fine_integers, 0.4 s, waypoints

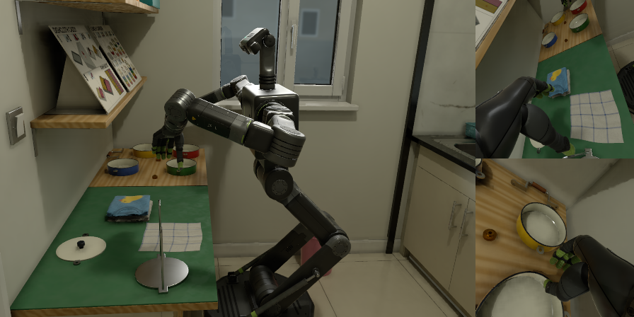R 373 -677 77, 0 0 -100, 92 -38 0, 29, tips 15 25 124, 21 69 125, 4 69 125, -12 70 122, -28 72 109. L 382 334 295, 0 0 -100, -35 94 0, 96, tips 15 12 123, 21 -106 124, 4 -106 125, -13 -107 122, -28 -104 102. Base. Camera 393 1553 700, -16 -94 -31, -99 16 3
37330,-67708,7687,-26116,-17459,91,2910,1480,2498,12409,2078,6928,12543,401,6890,12493,-1249,6976,12187,-2779,7194,10913,38167,33372,29523,5511,-30908,38,9600,1503,1200,12308,2109,-10567,12423,402,-10621,12530,-1254,-10689,12155,-2814,-10438,10222,0,0,0

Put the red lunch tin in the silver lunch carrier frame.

37067,-67490,3124,-26224,-17375,-20,2937,1462,2469,12413,2075,6948,12546,403,6921,12478,-1251,6969,12190,-2771,7178,10912,38174,33364,29520,5511,-30912,39,9600,1503,1198,12309,2110,-10567,12423,402,-10621,12530,-1255,-10689,12155,-2815,-10437,10222,0,0,0
